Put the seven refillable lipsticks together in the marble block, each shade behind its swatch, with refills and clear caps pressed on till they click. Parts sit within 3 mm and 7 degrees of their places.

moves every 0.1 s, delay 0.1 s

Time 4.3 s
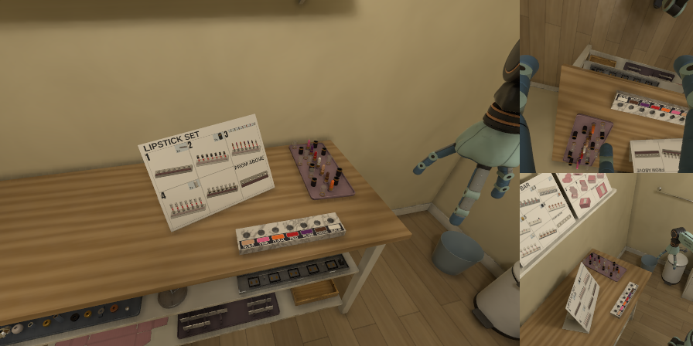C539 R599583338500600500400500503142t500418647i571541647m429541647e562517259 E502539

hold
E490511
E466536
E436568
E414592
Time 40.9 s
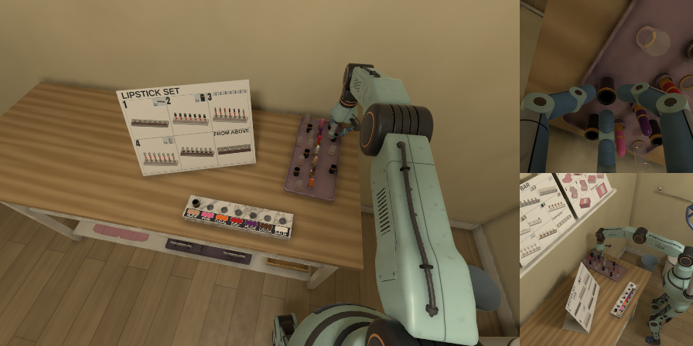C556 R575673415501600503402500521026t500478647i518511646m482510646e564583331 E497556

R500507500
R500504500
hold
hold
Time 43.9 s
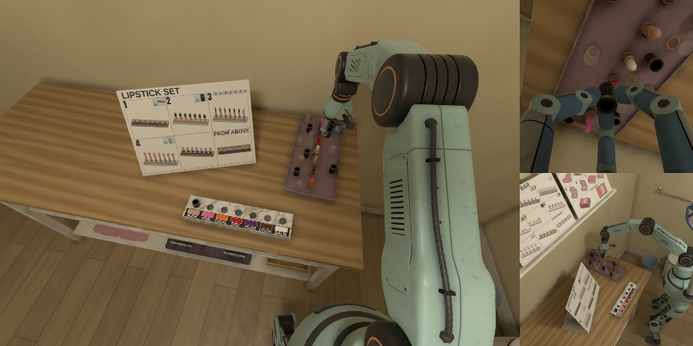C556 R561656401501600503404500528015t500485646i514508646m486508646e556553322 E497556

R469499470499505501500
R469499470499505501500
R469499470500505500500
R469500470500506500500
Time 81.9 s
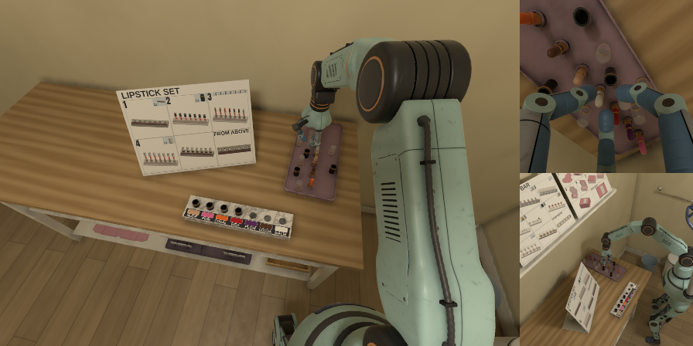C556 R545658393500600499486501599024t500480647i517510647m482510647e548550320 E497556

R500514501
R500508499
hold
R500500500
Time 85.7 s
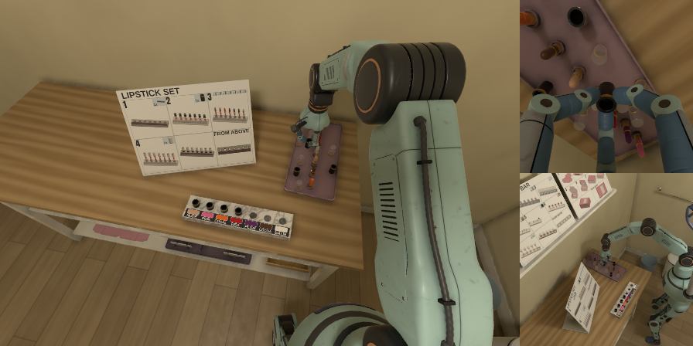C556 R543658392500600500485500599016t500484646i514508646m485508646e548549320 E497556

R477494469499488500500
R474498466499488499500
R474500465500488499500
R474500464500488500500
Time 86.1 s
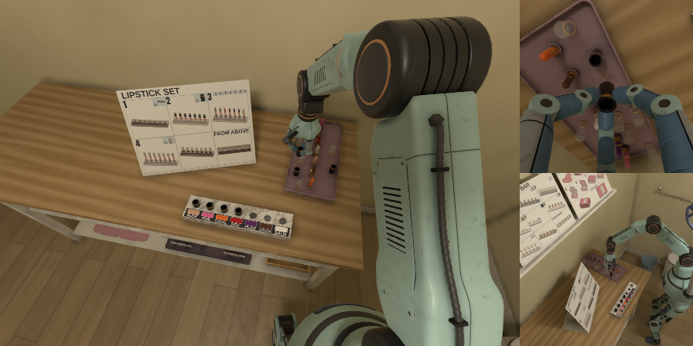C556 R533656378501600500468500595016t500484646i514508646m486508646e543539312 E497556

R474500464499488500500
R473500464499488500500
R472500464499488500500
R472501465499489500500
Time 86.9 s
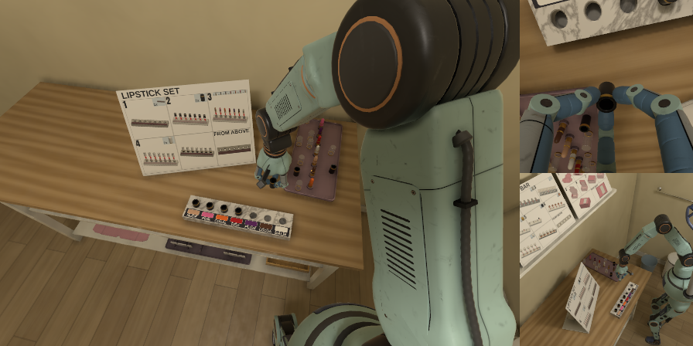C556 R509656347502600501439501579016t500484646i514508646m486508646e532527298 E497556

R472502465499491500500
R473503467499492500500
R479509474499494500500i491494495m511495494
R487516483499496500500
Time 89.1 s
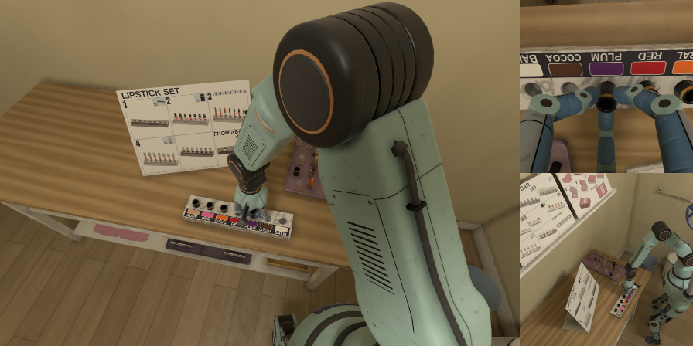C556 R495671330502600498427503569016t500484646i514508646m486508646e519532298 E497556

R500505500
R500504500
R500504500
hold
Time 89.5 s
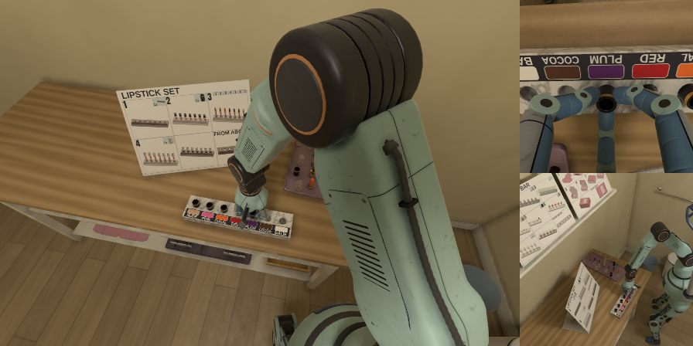C556 R495673330502600498427503569016t500484646i514508646m486508646e518533299 E497556

hold
hold
Rt500504498i495497498m505498498
Rt500501500i499500500m501500500
Rt500498500i502501500m498501500
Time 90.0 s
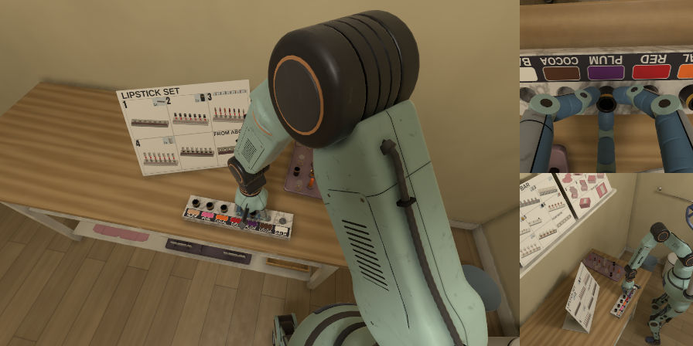C556 R495674330502600498427503569016t500484646i514508646m486508646e518534299 E497556

Rt500497500i502501500
hold
hold
Rt500499500
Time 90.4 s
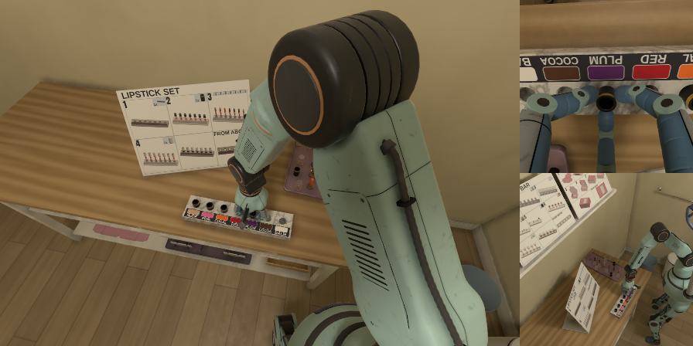C556 R495674330502600498427502569021t500481646i516509646m484509646e518534299 E497556

Rt500499500i501501500m499501500
R500497500
R500494500i501501500
R500490499
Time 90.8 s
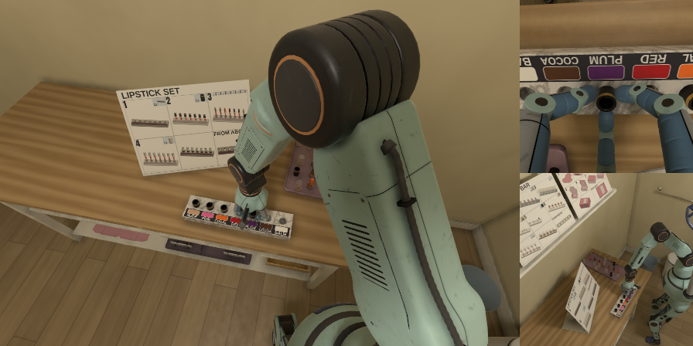C556 R495673330502600498427502569023t500480646i517510646m483510646e518533299 E497556

R500486500i501500500
R500484500
R500486500
R500490500
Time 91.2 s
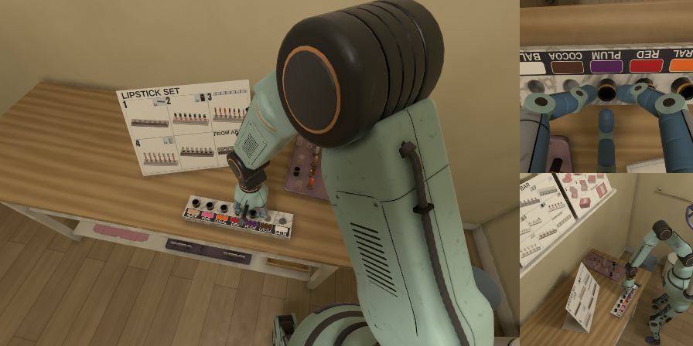C556 R495668330502600498427502569024t500480646i517510646m483510646e520530296 E497556

hold
R500499500
hold
hold
R503494502
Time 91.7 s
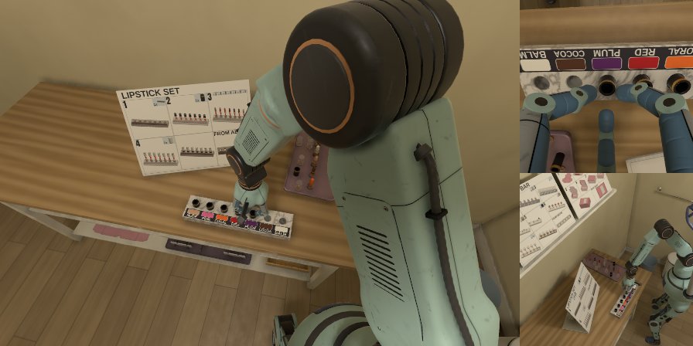C556 R495665330502600498427502569024t500480646i518510646m483510646e521528294 E497556

R506489504
R510485507
R515483510
R524487515
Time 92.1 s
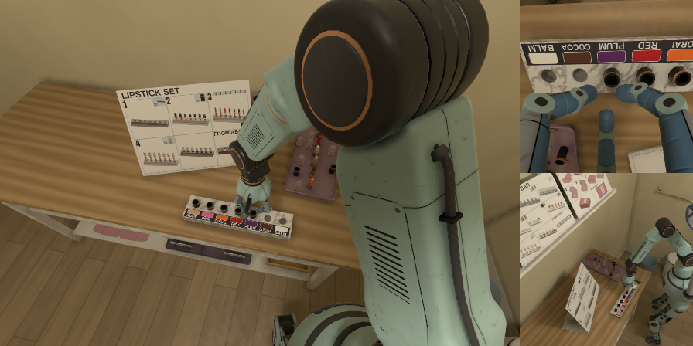C556 R497661331502600498427502569024t500480646i518510646m483510646e524526293 E497556

R531493520
R536497523
R538499524
R538500525
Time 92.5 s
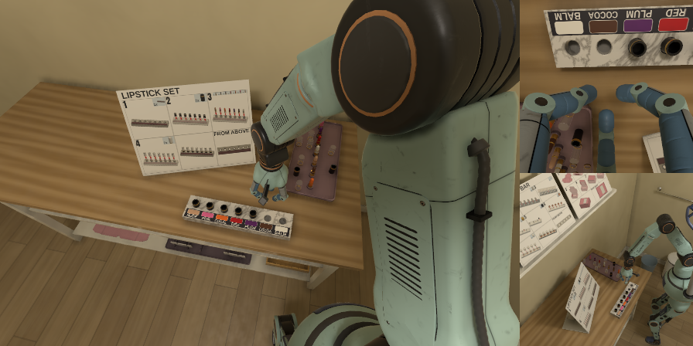C556 R510657339501600498427502569024t500480646i518510646m483510646e531524294 E497556

R537500524501500500500
R537500524
R538500525
R538500524
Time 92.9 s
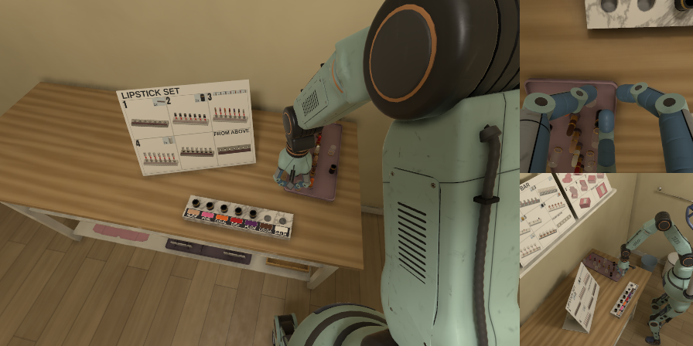C556 R527657350501600498427502568024t500480646i518510646m483510646e540526299 E497556

R539500524
R538500524501500500500
R538500524
R538500525
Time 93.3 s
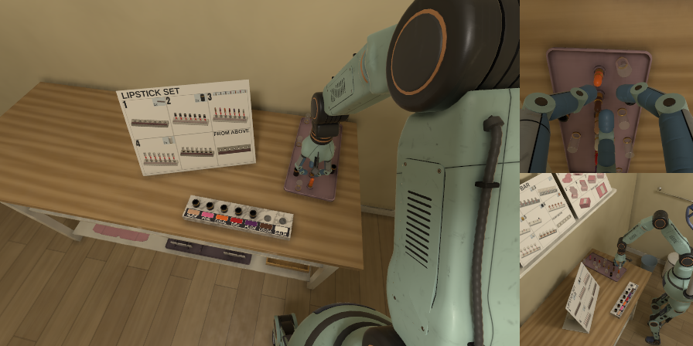C556 R543657361500600499427501568024t500480646i518510646m483510646e548529304 E497556

R537500524
R537501524501500500500
R535503522
R525509515
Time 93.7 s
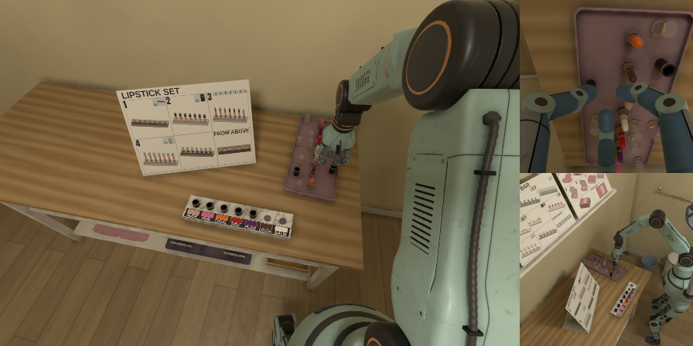C556 R560657372500600499427500568024t500480646i518510646m483510646e556534309 E497556

R513515508
R505517503
R501514501
R500508500
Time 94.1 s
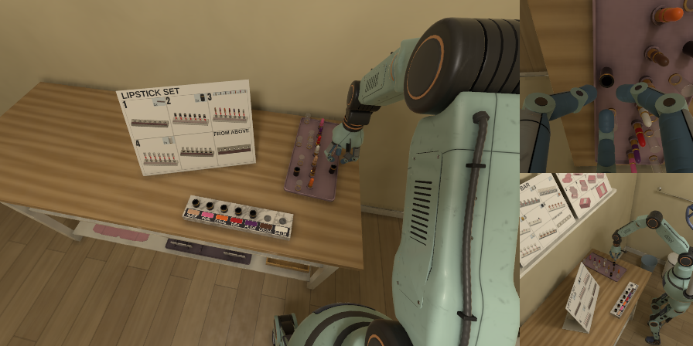C556 R567662376500600499427500568024t500480646i518510646m483510646e560540313 E497556

hold
hold
hold
R499504500
R499507500
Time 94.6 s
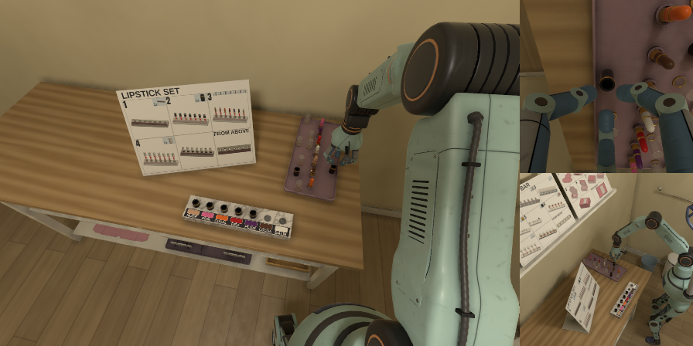C556 R567664376500600500427500568024t500480646i518510646m483510646e560541314 E497556

R499511500
R499513500
R499515500
R499515500
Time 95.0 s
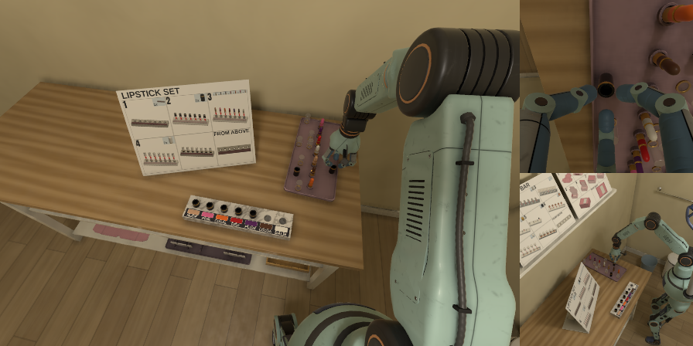C556 R567669376500600500427500568024t500480646i518510646m483510646e559544316 E497556

R499513500
R500510500
R500508500
R500504500
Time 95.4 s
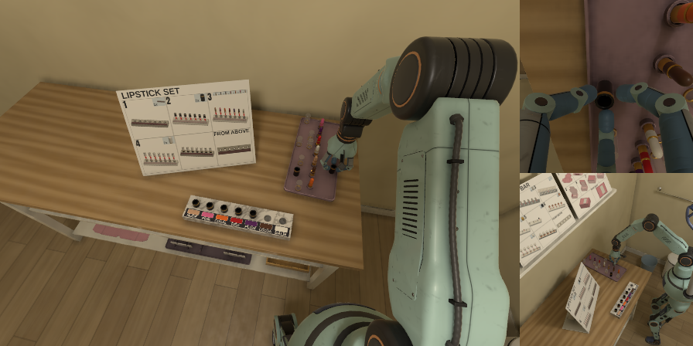C556 R566674376500600500427500568024t500480646i518510646m483510646e560547318 E497556

hold
hold
R500500500t500504500i496498500m503498500
hold
Rt500504500
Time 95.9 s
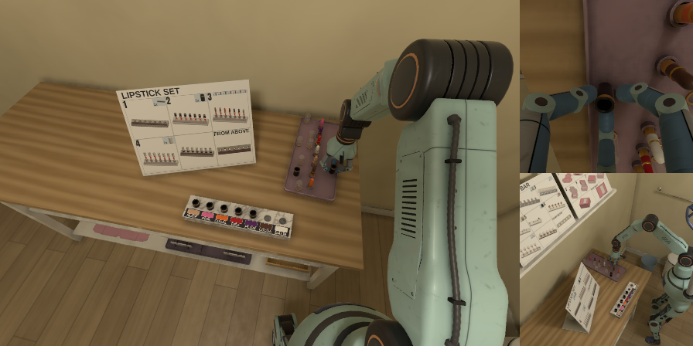C556 R566676376500600500427500568023t500481646i517510646m483510646e560548319 E497556

Rt500499500i496498500m499501500
Ri496498500
Rt500502499i499499499m502499499
Rt500506498i495497497m507496497
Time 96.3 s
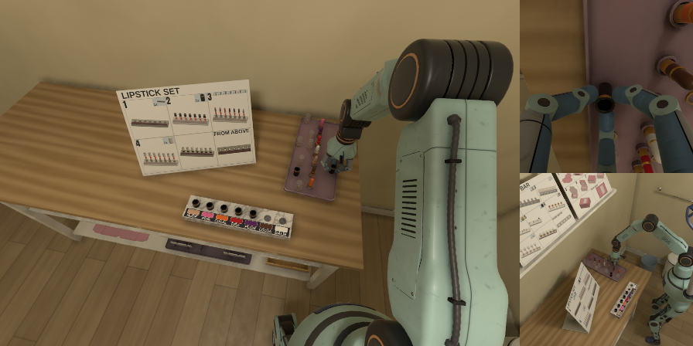C556 R566675376500600500427500568020t500481647i513508647m483510646e560548319 E497556

Rt500507498
Rm506496498
R500497500t500506498i494497497m507495497
R500491500i494496497
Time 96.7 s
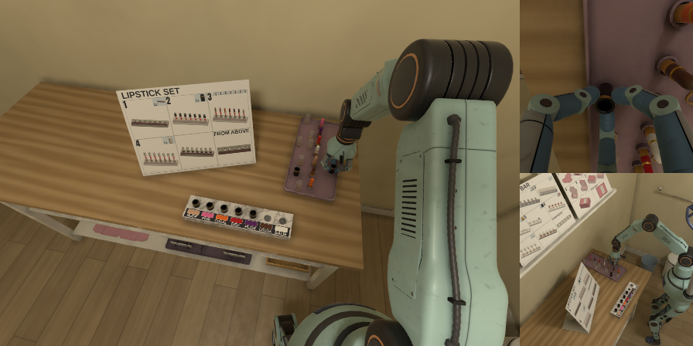C556 R566675376500600500427500568017t500483647i513508646m485510646e560548319 E497556

R500484500
R501477500t500506497
R500471499
R498466498
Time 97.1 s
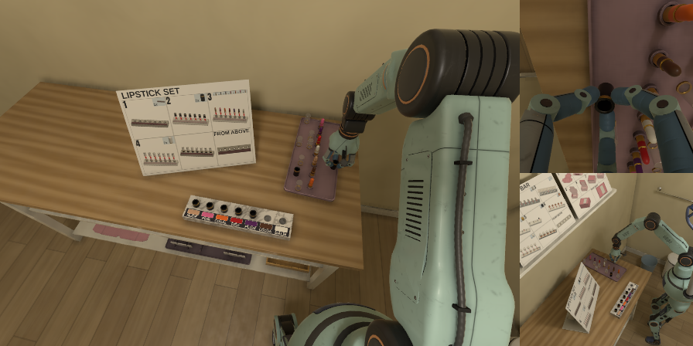C556 R567667376500600500427500568017t500484647i512507646m485510646e559544316 E497556

R491469494
R483479487
R475489480
R470496476
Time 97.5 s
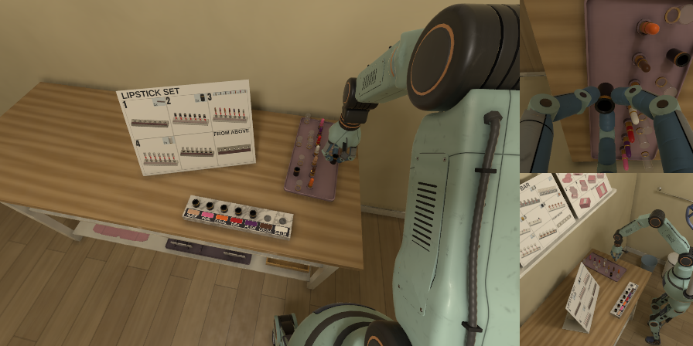C556 R561656372500600500427500568017t500484646i512507646m485510646e557535309 E497556

R467500474
R467501473
R467501473i494497497m508494496
R466500472
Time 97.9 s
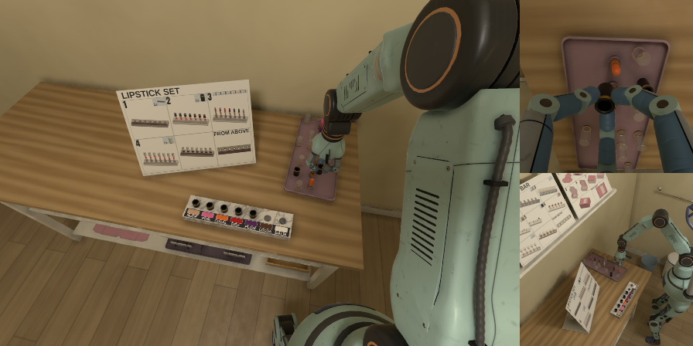C556 R547656360501600500427500568017t500484646i512507646m485510646e550529303 E497556

R467500472
R467500473
R466500473
R466501473
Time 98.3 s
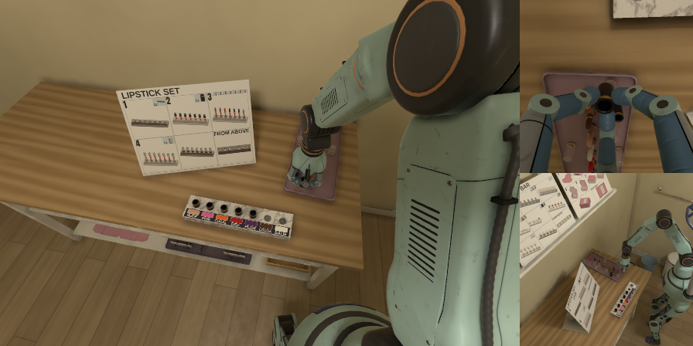C556 R532656348501600500427500568017t500484646i512507646m485510646e543524298 E497556

R466501473
R466501473i495498498
R466501473
R466501473t500507497i494497497m509494495
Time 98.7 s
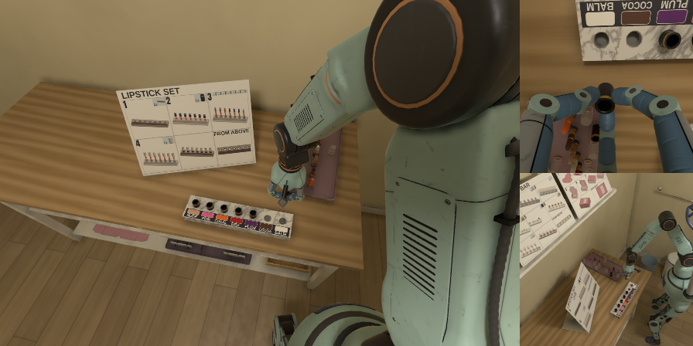C556 R517657336501600500427501569017t500484646i512508646m485510646e536522292 E497556

R471506476t500508497i492496496m510493495
R480513484t500508496i491495495m511493494
R489518491t500507497i493496496m510494495
R497519497t500506498i495498498m508494496
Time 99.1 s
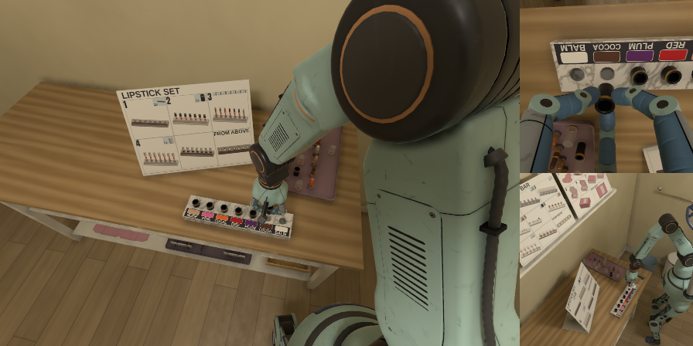C556 R506660328501600500427501568016t500484646i512508646m485510646e529522290 E497556

R500517500
R500511500
R500505500
R500502500
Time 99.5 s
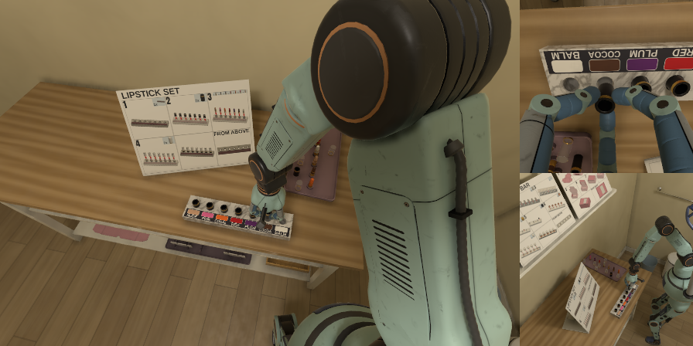C556 R506667327500600500427500568017t500484647i512508646m485510646e527526294 E497556

hold
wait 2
R500503499500500499500
R500505499499500497500
R500505500
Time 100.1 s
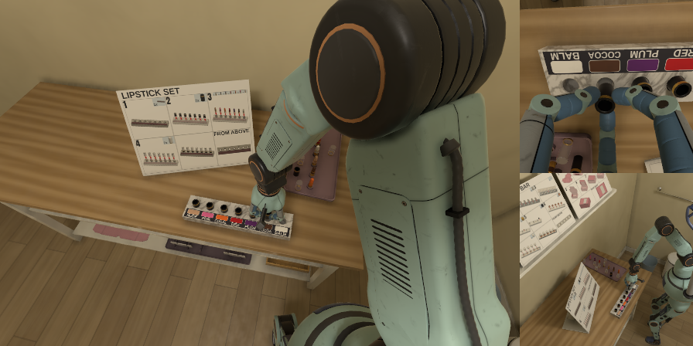C556 R506667327501600500427501568017t500484647i512508646m485510646e526526295 E497556

R500505500
R501505500
R501505500
R500505500
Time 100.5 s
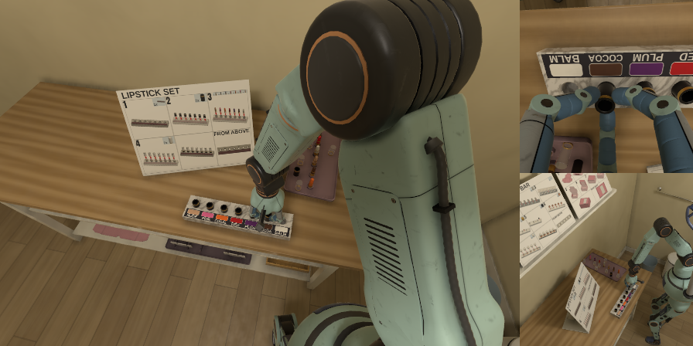C556 R506670327503600499427503568017t500484647i512508646m485510646e525528297 E497556

R500505500
R500506500
R500506500
R500505500
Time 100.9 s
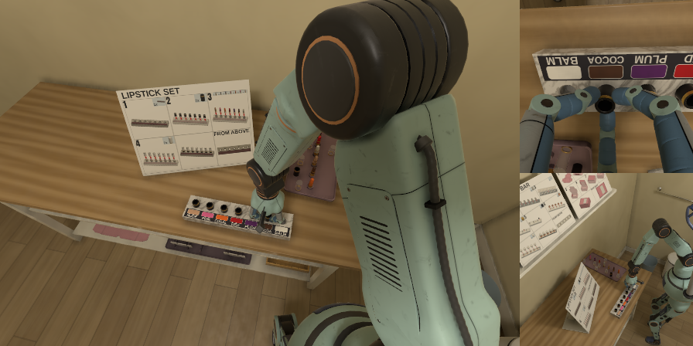C556 R506672327503600499427503568017t500484647i512508646m485510646e524530298 E497556

R500505500
hold
hold
hold
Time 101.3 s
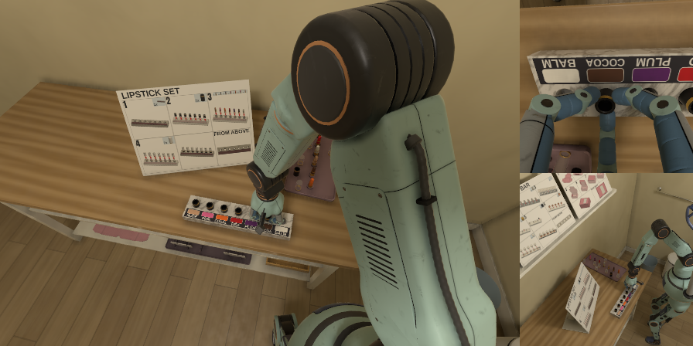C556 R506674327503600499427503568017t500484647i512508646m485510646e523531299 E497556

Rt501505497i496498498m506496497
Rt500502499i499499499m502499499
Rt500499500i501501500m499500500
Rt500497500i503502500m497501500
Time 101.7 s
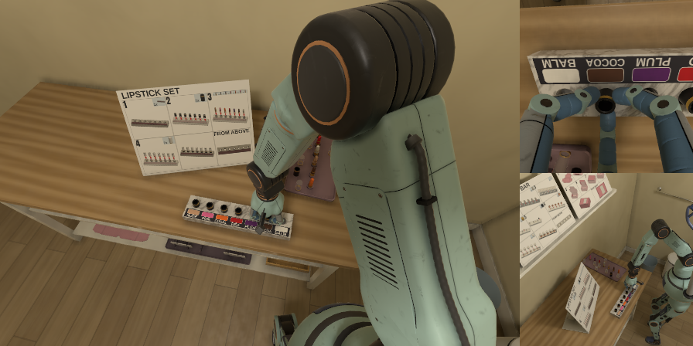C556 R506674327503600499427503568018t500483647i513509646m484511646e523531299 E497556

Rt500497500
hold
Rt500498500i502501500
R500499500m501499500
R500498500i502500500m500499500
R500495500
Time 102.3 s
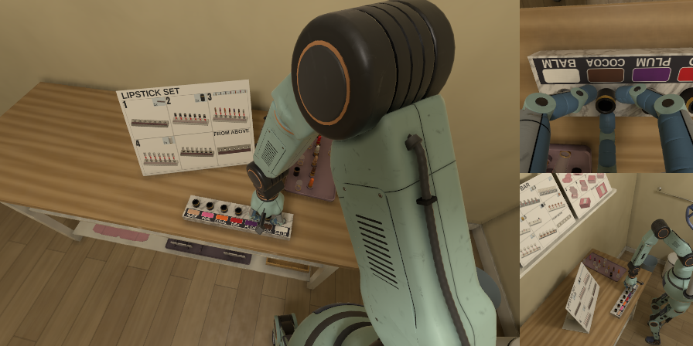C556 R506674327503600499427503568025t500480647i516510646m482512646e523531299 E497556

R500492499
R500488499
R500485499
R500485500
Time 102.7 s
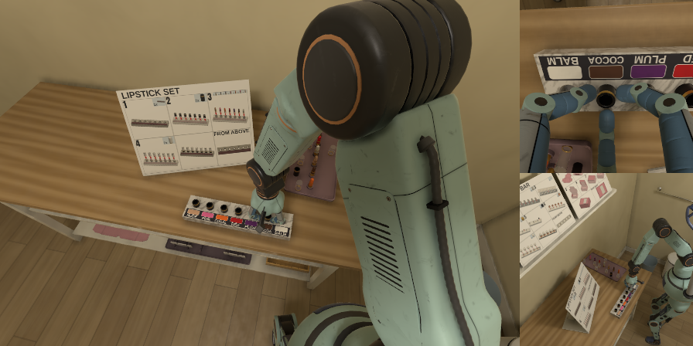C556 R506670327503600499427503568025t500479647i517510646m482511646e524529297 E497556

R500488500
R500493500
R500498500
hold
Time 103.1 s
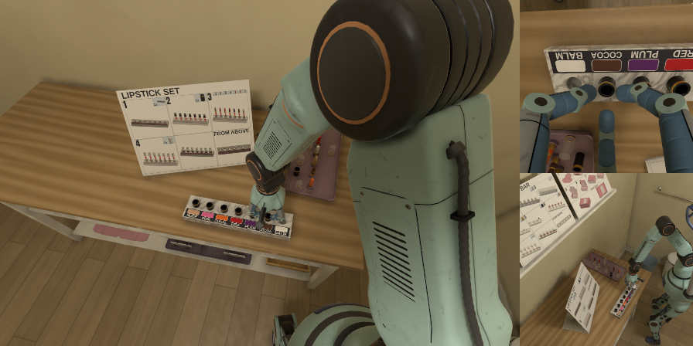C556 R506665327503600499427503568025t500479647i518510646m482511646e526525294 E497556

hold
R502495503
R504489506
R506484510
R508482515
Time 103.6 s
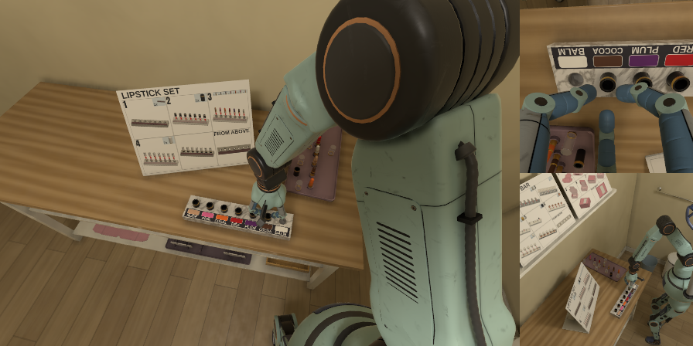C556 R507663328503600499427503568025t500479647i518510646m482511646e528524293 E497556

R513486523500497500500
R518492530500494500500
R521497536500493500500
R522499538501493501500
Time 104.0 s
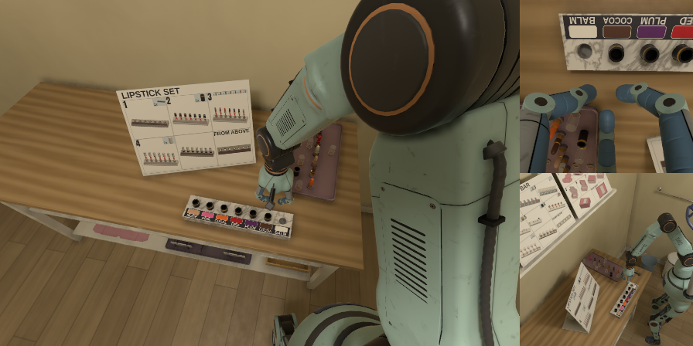C556 R512657337502600499424503565025t500479647i518510646m482511646e532523293 E497556

R522501538501493501500
R522501538500493500500
R522501538500493500500
R522500538501493500500
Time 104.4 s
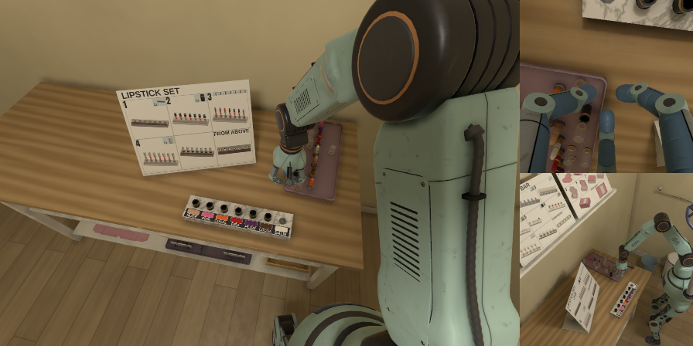C556 R522657354501600499418502557025t500479647i518510646m482511646e537528301 E497556

R522500537501493501500
R520502534501494501500
R514509523501496500500
R507515512
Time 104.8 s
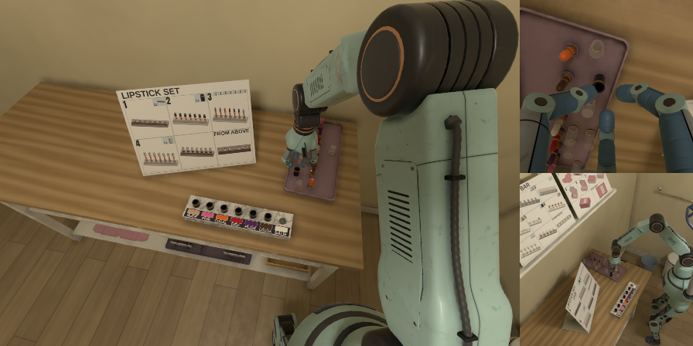C556 R531657370500600499412500548025t500479647i518510646m482511646e542535308 E497556

R503517505501499500500
R501515501
R500508500
hold
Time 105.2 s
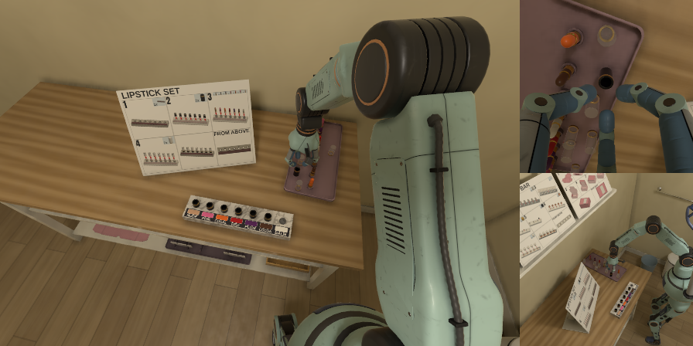C556 R534664373500600500411500546025t500479647i518510646m482511646e543540313 E497556

hold
hold
R500503499
R500507499
R500511500
